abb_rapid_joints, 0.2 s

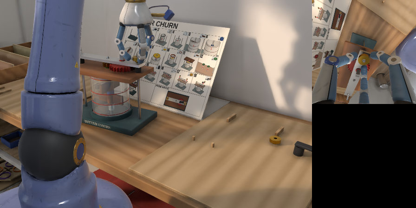R joints -26 14 -4 85 1 80 -158, 469 170 217, 0 0 -100, -100 1 0, 36, tips 0 -26 146, 23 13 146, -22 13 146. Torso joints 469. Base. Camera -228 -477 475, 71 59 -39, 64 -77 -1
MoveAbsJ [-25.6,14.2,-4.0,85.4,1.2,80.4,-157.8], vmax, fine, tool0;
g_MoveTo 36.2;
Set_thumb [0.0,-26.1,146.3];
Set_index [22.9,12.8,146.3];
Set_middle [-22.4,13.1,146.2];
Set_torso [468.8];
Set_base [0.0,0.0,0.0];

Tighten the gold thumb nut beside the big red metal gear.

MoveAbsJ [-28.4,14.2,-7.4,85.9,2.1,79.9,-158.4], vmax, fine, tool0;
g_MoveTo 36.4;
Set_thumb [0.0,-26.2,146.3];
Set_index [22.9,13.0,146.2];
Set_middle [-21.7,13.5,146.1];
